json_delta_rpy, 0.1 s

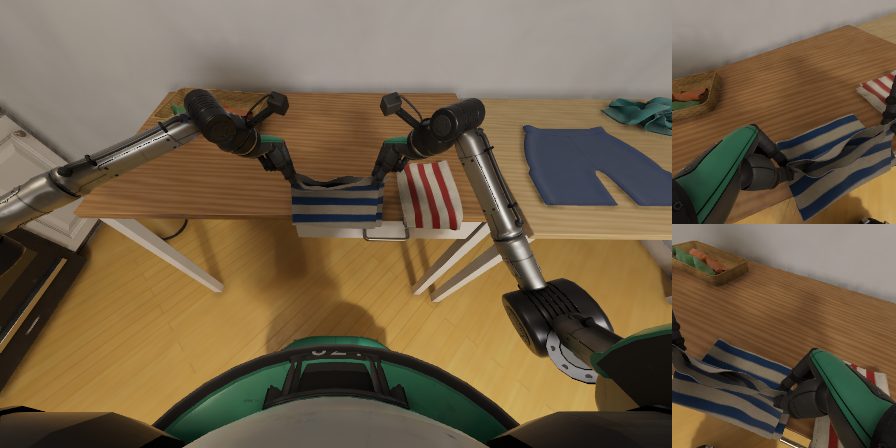R 498 -94 921, -21 41 -89, 97 0 -24, 0, tips 14 37 126, 17 52 126, 7 45 63, -10 43 56, -22 42 51. L 496 104 925, -21 -38 -90, -97 0 23, 0, tips 14 -41 126, 16 -54 126, 6 -45 63, -10 -43 56, -22 -42 51. Base. Head 0 52. Camera 113 0 1317, 54 0 -84, 0 -100 0

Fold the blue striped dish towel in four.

{"right": {"position": {"x": 5.0, "y": 0.2, "z": -4.4}, "rotation": {"roll": 0.0, "pitch": 1.3, "yaw": 0.0}}, "left": {"position": {"x": 5.1, "y": -0.2, "z": -4.5}, "rotation": {"roll": -0.1, "pitch": 1.3, "yaw": -0.1}}}
